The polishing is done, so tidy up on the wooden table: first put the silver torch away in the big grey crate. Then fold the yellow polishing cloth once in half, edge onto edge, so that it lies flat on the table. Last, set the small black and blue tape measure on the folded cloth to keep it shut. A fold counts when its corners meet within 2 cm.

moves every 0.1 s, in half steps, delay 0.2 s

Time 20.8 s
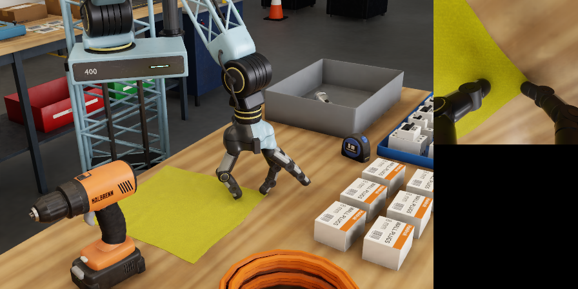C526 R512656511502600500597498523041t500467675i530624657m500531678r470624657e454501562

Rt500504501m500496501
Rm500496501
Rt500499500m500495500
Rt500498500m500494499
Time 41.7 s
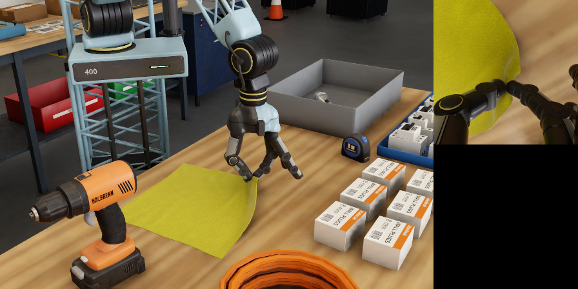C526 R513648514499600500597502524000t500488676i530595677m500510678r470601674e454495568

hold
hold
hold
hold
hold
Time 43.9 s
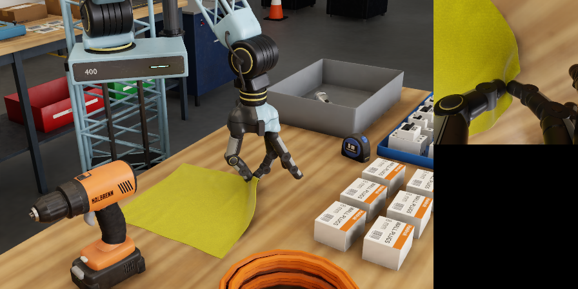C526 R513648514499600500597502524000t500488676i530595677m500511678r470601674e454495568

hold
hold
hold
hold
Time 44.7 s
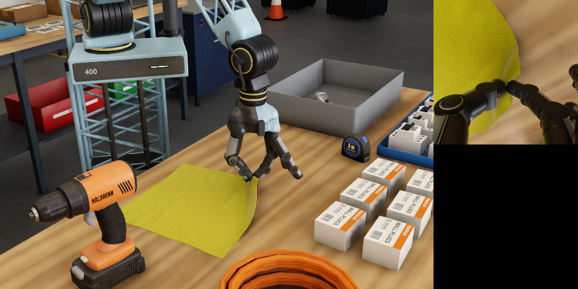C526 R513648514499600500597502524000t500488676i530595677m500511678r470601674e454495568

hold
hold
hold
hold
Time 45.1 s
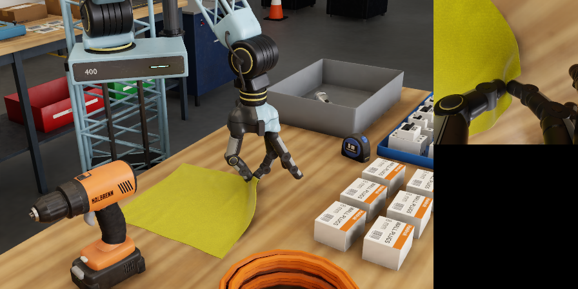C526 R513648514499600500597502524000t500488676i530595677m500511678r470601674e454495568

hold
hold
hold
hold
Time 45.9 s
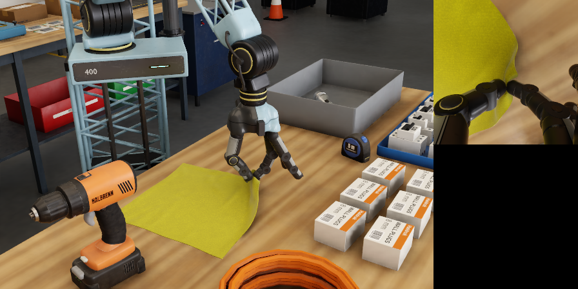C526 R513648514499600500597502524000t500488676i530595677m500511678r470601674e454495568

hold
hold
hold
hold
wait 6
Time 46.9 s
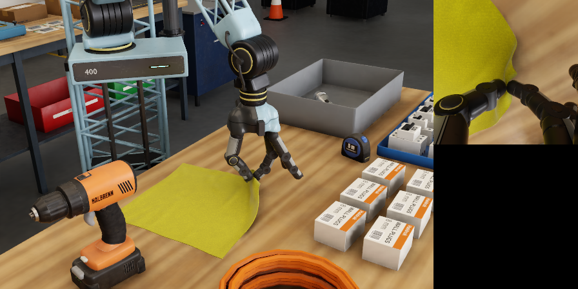C526 R513648514499600500597502524000t500489675i530595677m500511678r470601674e454495568

hold
hold
hold
hold
hold
hold
hold
hold
hold
hold
hold
Rm500471484
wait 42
R495494506500504500500
R492486514501510498500
R485474526501516496500
R475464536501524496500
R466458542499532494500
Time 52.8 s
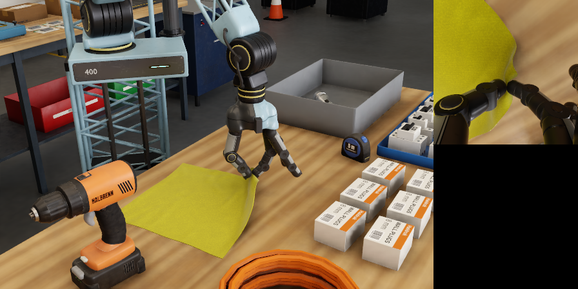C526 R511645517500600500598500517000t500489675i530595677m500511678r470601674e453492571

R459458544499536494500
R453466539501536496500
R449474534501538496500
R449482531501538496500
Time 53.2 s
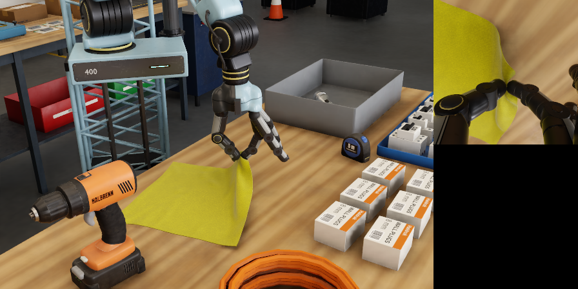C526 R503637525504600499600496493000t500489675i530595677m500511678r470601674e447481581

R450488530501538496500
R450496530501536496500
R451504528500536497500
R454510528500538497500
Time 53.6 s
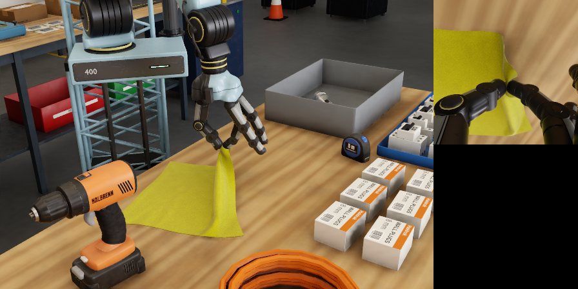C526 R494634531506600497595493469000t500489675i530595677m500511678r470601674e442476587

R457514527500538497500
R458520526498538496500
R459526524497536498500
R464532525497534498500
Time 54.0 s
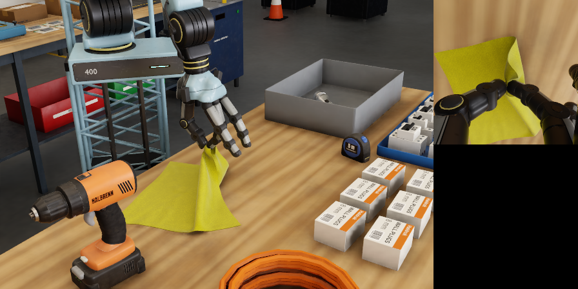C526 R485637536508600495583491445000t500489675i530595677m500511678r470601674e440472592

R469536522498532499500
R472536517498526499500
R478536513498520499500
R482536511498516499500
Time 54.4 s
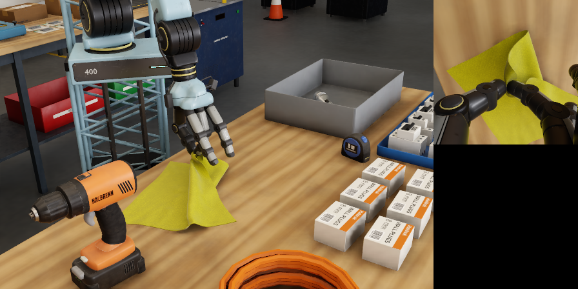C526 R477644541508599491567488427000t500489675i530595677m500511678r470601674e442472593

R482538511498512499500
R486534509498510499500
R487528508500508500500
R494516505
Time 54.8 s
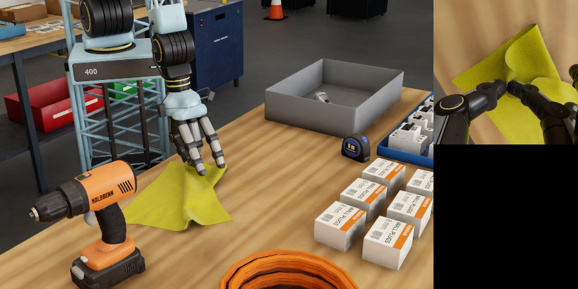C526 R473651543508599489559487420000t500489675i530595677m500511678r470601674e445475589

hold
hold
R498498499498500499500
hold
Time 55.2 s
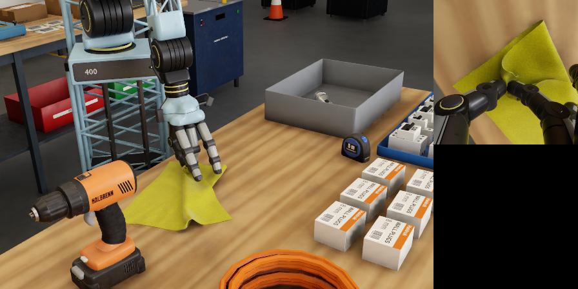C526 R472654544508599489556487418000t500489675i530595677m500511678r470601674e446477587

hold
hold
hold
hold
hold
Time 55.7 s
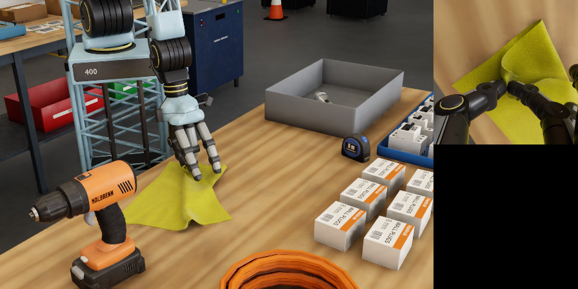C526 R472654544508599488556486419000t500489675i530595677m500511678r470601674e446477587

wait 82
R503492500
R507482498
R514464495
R519452494
R528444493
R532444494
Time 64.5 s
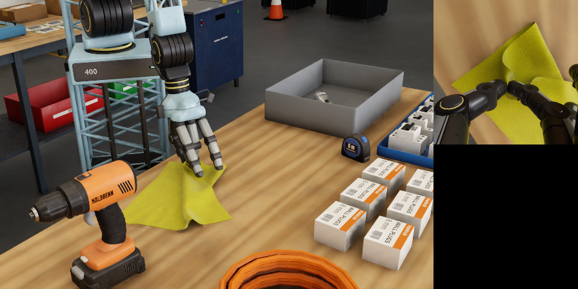C526 R474650543508599488556486419000t500489675i530595677m500511678r470601674e445475590

R532446494
R528448496
R518450499
R510452500
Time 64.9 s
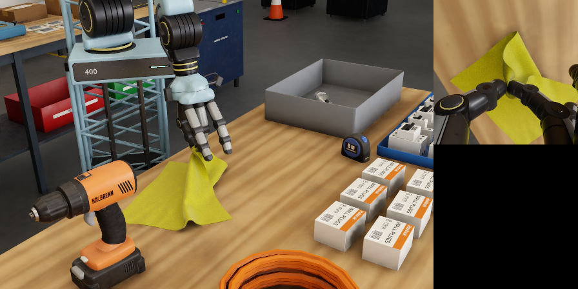C526 R480639542508599488556486419000t500489675i530595677m500511678r470601674e444470599

R503462502
R500474503
R499488502
R500496500
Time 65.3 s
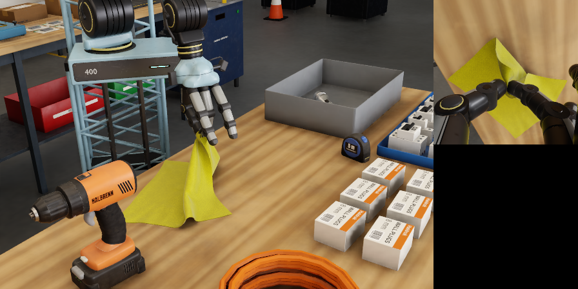C526 R482629542508599488556486419000t500489675i530595677m500511678r470601674e440466607

hold
hold
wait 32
R492504504
R481510508500498500500
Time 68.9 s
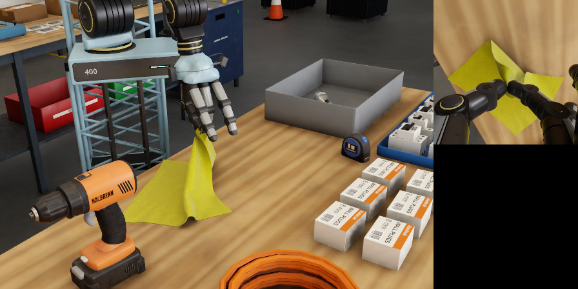C526 R482628542508599488556486419000t500489675i530595677m500511678r470601674e440465607

R466520515500494500500
R457528517500494500500
R451536518500494500500
R454540518500492500500
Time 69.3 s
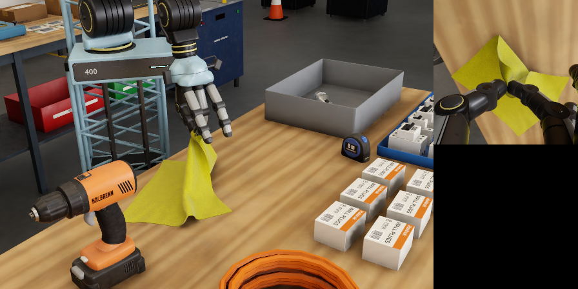C526 R478631544508599489558486420000t500489675i530595677m500511678r470601674e439465607

R458544519500492500500
R464548518500494500500
R472550514500494500500
R477548510500494500500
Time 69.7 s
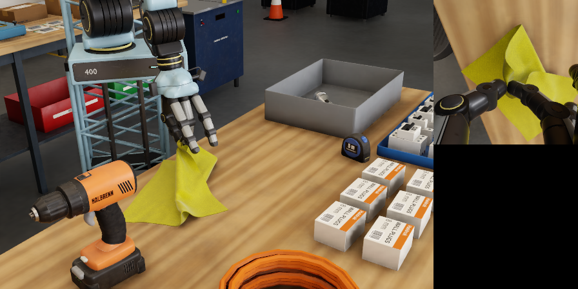C526 R468641548509599489563486423000t500489675i530595677m500511678r470601674e436468599

R481546508502494501500
R486542509500494500500
R489536504500496500500
R492528504
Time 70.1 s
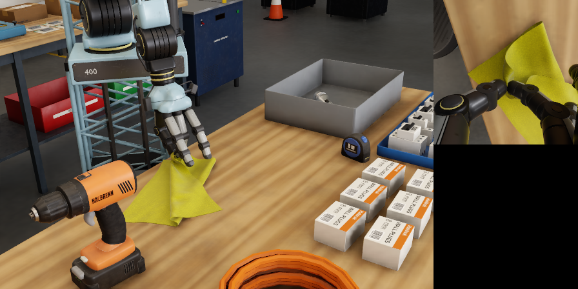C526 R464649550509599490566486426000t500489675i530595677m500511678r470601674e436471592

R496514502
hold
hold
hold
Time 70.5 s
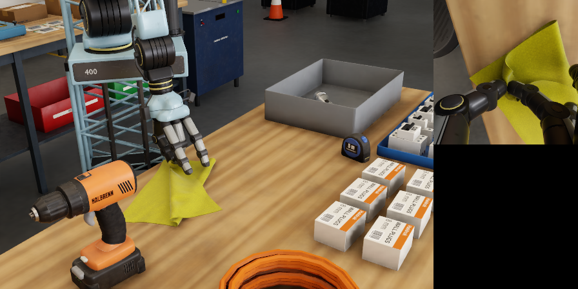C526 R463654551509599490567486427000t500489675i530595677m500511678r470601674e437475586

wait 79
Rr500506497
Rt500514493i500504498m500476487r500510494
Rt500499498i500515491m500494495r500515489
Rt500484500i500523486m500512499r500510493
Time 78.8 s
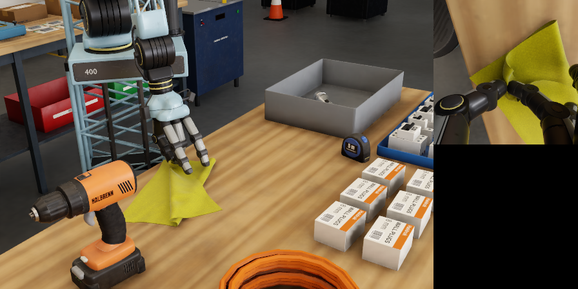C526 R463654551509599490567486427000t500489675i530595677m500511678r470604673e437475586

Rt500479501i500517489m500518500r500514489
Rt500479501i500515489m500520501r500511491
Rt500488501i500511492m500511501
Rt500496500i500508494
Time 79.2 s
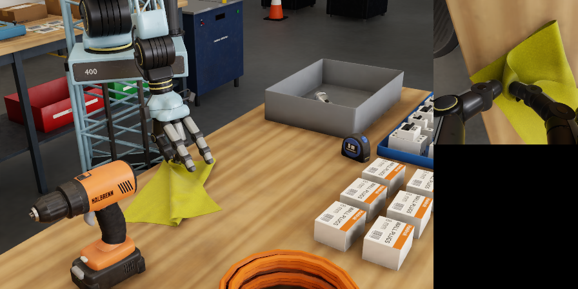C526 R463654551509599490567486427016t500479675i530614665m500519677r470617664e437475586

hold
Ri500501499
hold
R500498500502500501500m500499500
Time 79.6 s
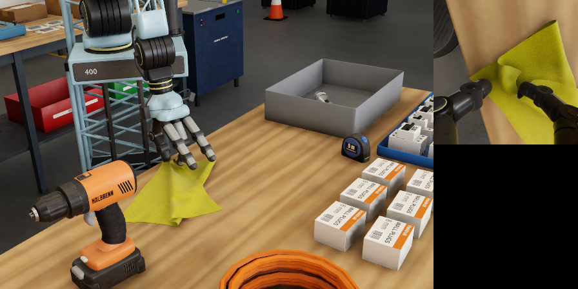C526 R463654551509599490567486427038t500468676i530624657m500530678r470625657e437475586

R500496500505500504500
R499490502507498508500
R498484503508498509500
R496474505510500510500
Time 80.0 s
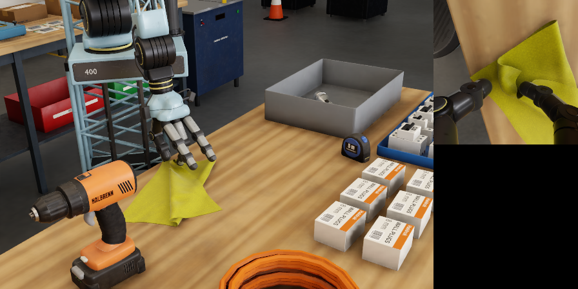C526 R463654551508599491567488427037t500468676i530625657m500529678r470625657e438475587

R495466504512502511500e515486534
R500466497510500507500e510486530
R504474491505500504500e504490521
R513474472
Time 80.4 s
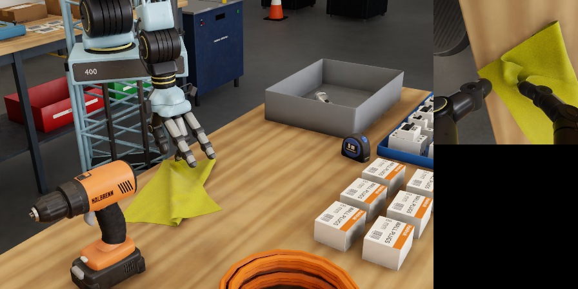C526 R462649552502600498567497426037t500469676i530625657m500529678r470625657e441472592

R522466454500498500500
R535468431500490500500
R542482411500482500500
R546498399500476500500
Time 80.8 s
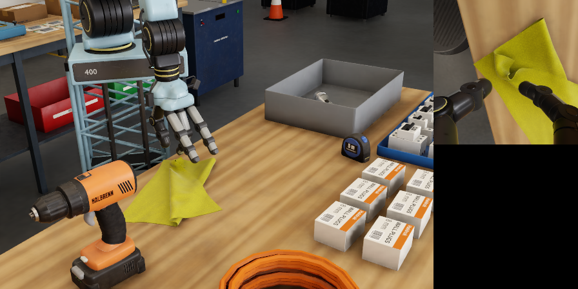C526 R465642547500600500568500427037t500469676i530625657m500529678r470625657e441471595

R547506398500474500500
R547508398500476500500
R545508397498476499500
R543508403498478499500
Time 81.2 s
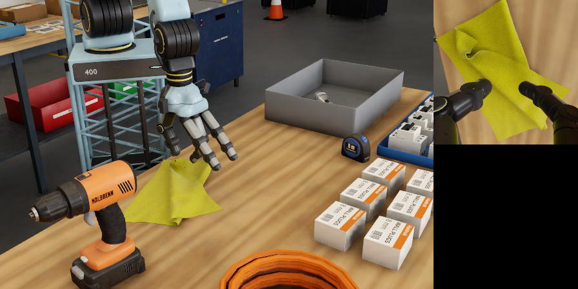C526 R475641525500600501580501440037t500469676i530625657m500529678r470625657e444479583

R537506415498480499500
R528506436498484499500
R520504457498490499500
R508500479497494500500
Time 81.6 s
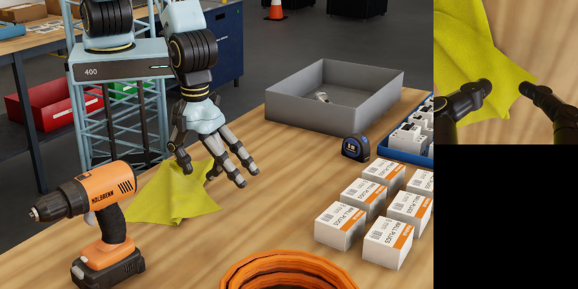C526 R483642508500600501587501452037t500469676i530625657m500529678r470625657e446486574

R503500492
R500500500498500499500
hold
hold
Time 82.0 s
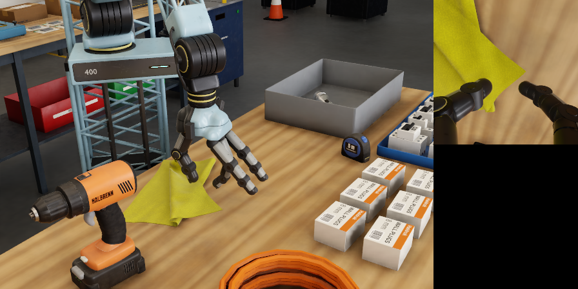C526 R486643502499600500590501456037t500469676i530625657m500529678r470625657e447489571

R500506500
R502518501
R502534501500500503500
R502548501
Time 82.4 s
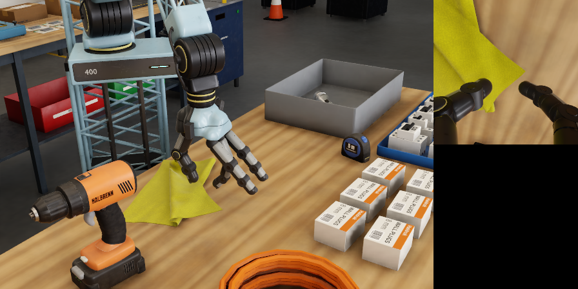C526 R486643502500600500590500456037t500469676i530625657m500529678r470625657e447489570

R503552500
R502544501
R500530500500500500500
R502522501
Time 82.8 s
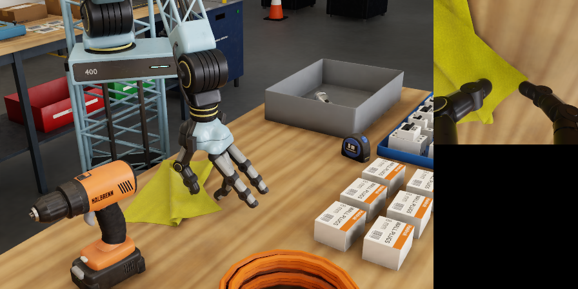C526 R486653502499600501590501456037t500469676i530625657m500529678r470625657e450496566

R500514500
hold
R499506502m500501501
Rm500501501
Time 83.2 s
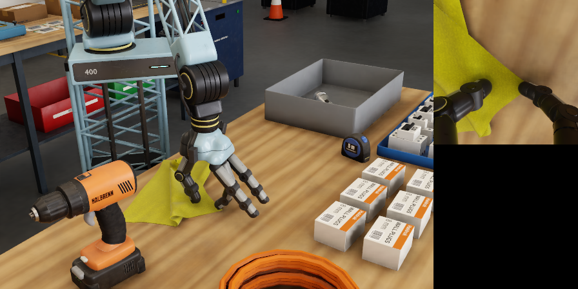C526 R486657502499600500590501456036t500469676i530625657m500528677r470625657e451497564

hold
Rt500503501m500498501
R496506502t500504500m500496500
Rt500505500
R496506502t500505500m500496500
R496506502t500505500m500496501
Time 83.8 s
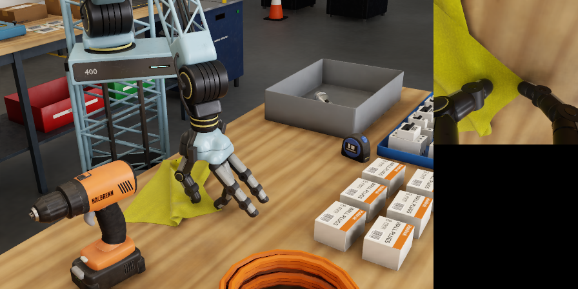C526 R486657502499600500590501456032t500471676i530625657m500526678r470625657e451497564

Rt500505500
R498506503t500505500m500496500
R495508504t500505500m500495500
Rt500505500
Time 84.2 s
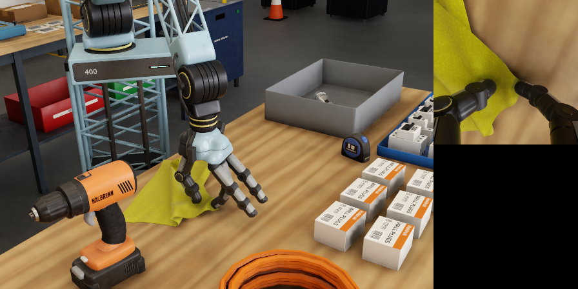C526 R486657502499600500590501456022t500476676i530625657m500522678r470625657e451497564

R495506504t500504500m500496500
Rt500504500m500496500
R498506503t500504501
Rt500504501m500497501
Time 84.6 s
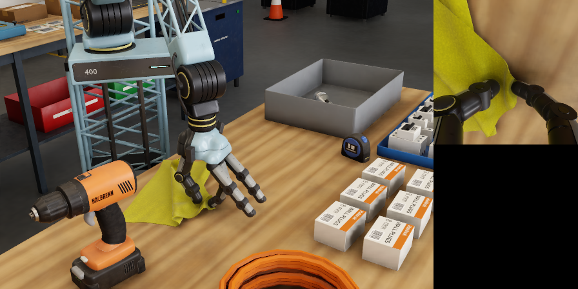C526 R485657502499600500590501456013t500480675i530625657m500517677r470625657e450497565

R499506502t500504501m500497501
Rt500505500m500496501
Rt500505500m500496500
R498502499t500505500m500495500
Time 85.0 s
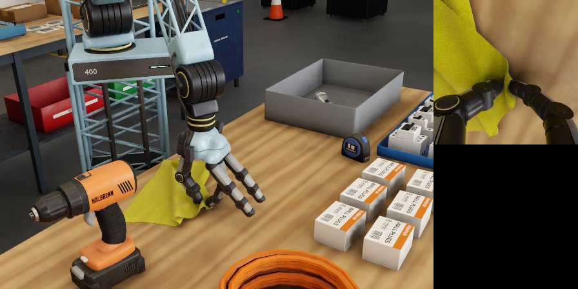C526 R484656503498600500590502456006t500484676i530625657m500513678r470625657e450496565

R496494499t500505500m500495500
R491478498t500505500m500495500
R487462498t500506499m500494499
R486458499t500506498i500499501m500492497
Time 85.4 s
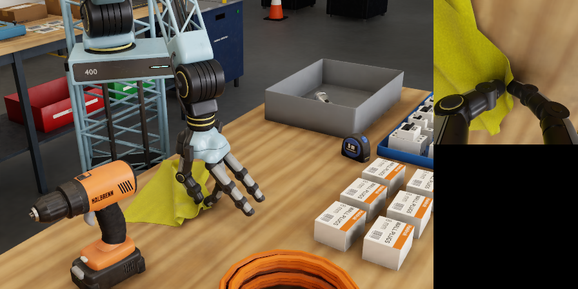C526 R484656503498600501590502456000t500488677i530625657m500511679r470625657e450496565

R490468500t500513494i500494505m500480491r500497503
R496482499t500520490i500493506m500470484r500493506
R497492500t500522489i500492506m500468482r500491508
Ri500492506r500492506
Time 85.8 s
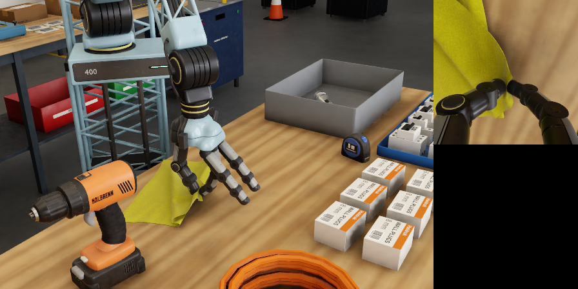C526 R482648502499600500590501456000t500488677i530622659m500511679r470623658e446491568

Ri500492506r500492506
Ri500492505r500493505
R498498499500498500500i500492505r500497502
R494492498500494500500i500492505
